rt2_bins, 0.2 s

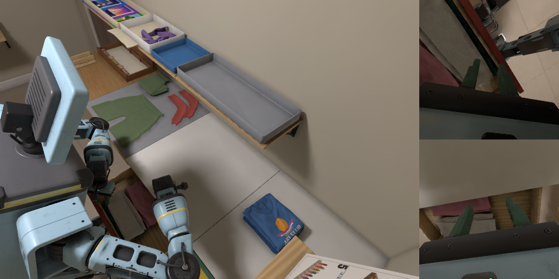R 385 -206 839, 2 11 -99, 1 -99 -11, 61. L 177 12 802, -22 -8 -97, -68 72 10, 34. Base. Camera 201 -669 1831, 44 49 -75, 77 -64 3

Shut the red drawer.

0 145 123 132 126 121 128 114 118 116 127 136 130 151 176 128 128 128
